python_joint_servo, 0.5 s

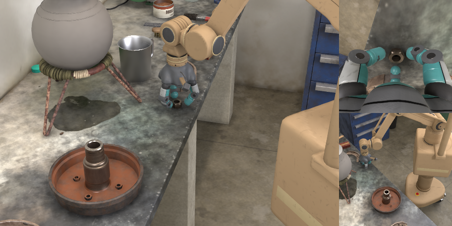R joints -19 65 150 0 90 -26, 595 196 28, 0 0 -100, 70 71 0, 44, tips 0 -32 119, 29 17 119, -28 16 120. Torso joints 105. Camera -555 849 838, 74 -40 -55, -48 -87 -1
arm.servo_j([-0.334, 1.127, 2.616, -0.001, 1.570, -0.455])
arm.gripper.move(0.044)
arm.move_thumb(0.000, -0.032, 0.119)
arm.move_index(0.029, 0.017, 0.119)
arm.move_middle(-0.028, 0.016, 0.120)
torso.move(0.105)

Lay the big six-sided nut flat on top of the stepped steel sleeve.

arm.servo_j([-0.334, 1.141, 2.622, -0.001, 1.570, -0.455])
arm.gripper.move(0.034)
arm.move_thumb(0.000, -0.027, 0.119)
arm.move_index(0.024, 0.014, 0.119)
arm.move_middle(-0.023, 0.013, 0.120)
